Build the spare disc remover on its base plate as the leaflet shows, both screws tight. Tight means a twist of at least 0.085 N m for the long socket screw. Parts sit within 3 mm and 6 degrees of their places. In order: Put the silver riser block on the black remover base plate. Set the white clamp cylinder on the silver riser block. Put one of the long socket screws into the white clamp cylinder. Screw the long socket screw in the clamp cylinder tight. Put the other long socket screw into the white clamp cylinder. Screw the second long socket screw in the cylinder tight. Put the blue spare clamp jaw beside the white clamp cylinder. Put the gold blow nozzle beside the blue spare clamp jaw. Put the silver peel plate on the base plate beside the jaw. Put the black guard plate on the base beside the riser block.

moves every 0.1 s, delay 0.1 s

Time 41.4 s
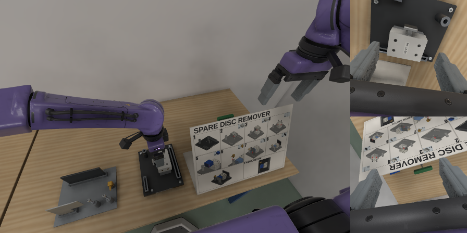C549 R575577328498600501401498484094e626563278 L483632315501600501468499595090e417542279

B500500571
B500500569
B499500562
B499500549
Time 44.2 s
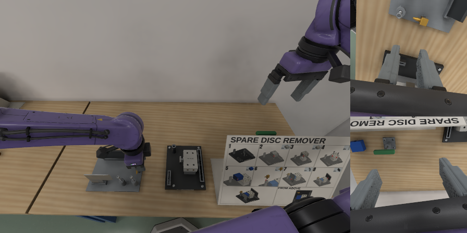C549 R575577328498600501401499484094e627563278 L469634304502600501492499600030e403542271

L477513484499508501500
L482516488e483510492
L487515491500502500500
L491513494
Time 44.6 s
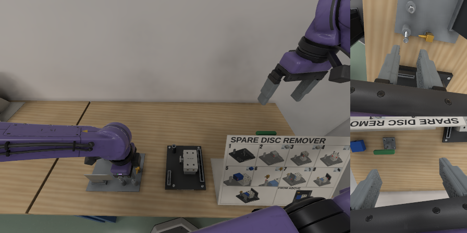C549 R575577328498600501401499484094e627563278 L462638299502600501501499600030e395545266

L493510496
hold
hold
L500500499
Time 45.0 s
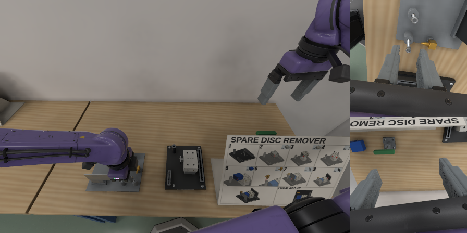C549 R575577328498600501401499484094e627563278 L460641297502600501501499600030e393547265

hold
hold
L500505500500500500490
L500509501
L500513500
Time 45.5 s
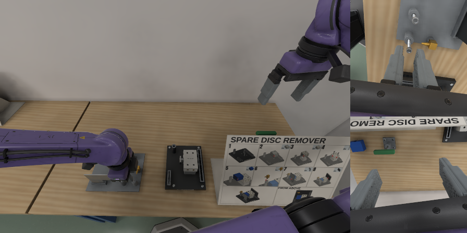C549 R575577328498600501401499484094e627563278 L460642297502600501501499600020e393548266

L500513500
L500511499
L500509499
L499506499
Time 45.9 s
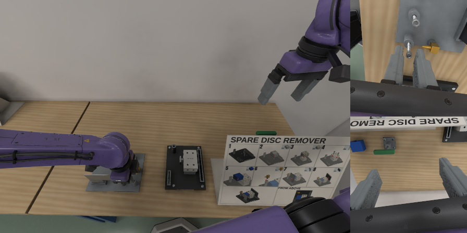C549 R575577328498600501401499484094e627563277 L460646297502600501501499600020e394549267

hold
hold
hold
L500499500500500500480
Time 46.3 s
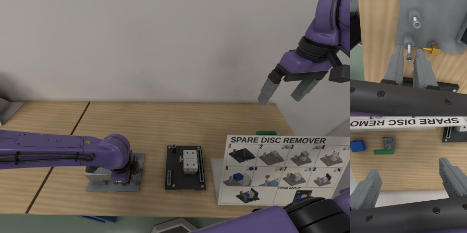C549 R575577328498600501401499484094e627563277 L460647297502600501501499600020e394550267

hold
hold
L500500500
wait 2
L501498500
L501494500
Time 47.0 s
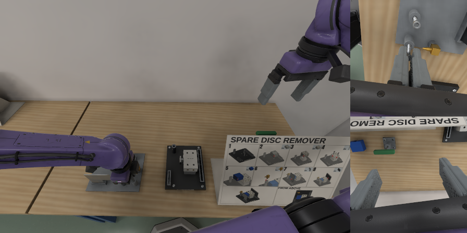C549 R575577328498600501401499484094e627563278 L460647297502600501501499600009e394549267

L500489501
L499484500e496495493
L500478500e496493491
L501473499
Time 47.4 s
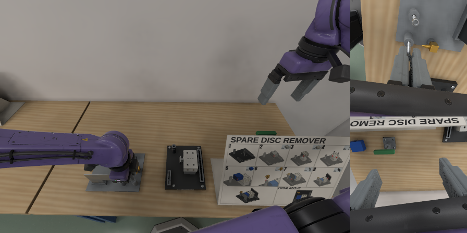C549 R575577328498600501401499484094e627563277 L460644297502600501501499600009e393548266

L502468500
L504466500
L510466503
L517468505
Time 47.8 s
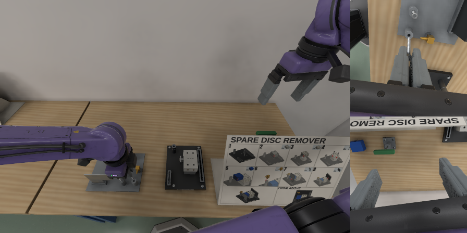C549 R575577328498600501401499484094e627563278 L461633297502600501501499600009e393544262

L525472508e519487509
L531477509e524489513
L535485509e528492518
L537491509e531493519
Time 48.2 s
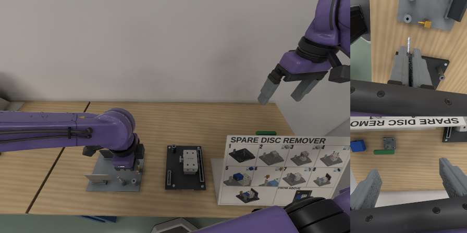C549 R575577328498600501401499484094e627563278 L470623300501600500501500600009e401537265

L539496509e533495521
L541500509e535498522
L542502508e536499521
L541503508e537501520
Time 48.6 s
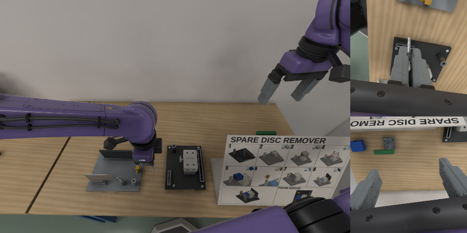C549 R575577328499600501401499484094e627563278 L484622303501600500501500600009e413536273

L541502508e536502517
L540501508e535503515
L540500508e535504513
L539500507e535504511
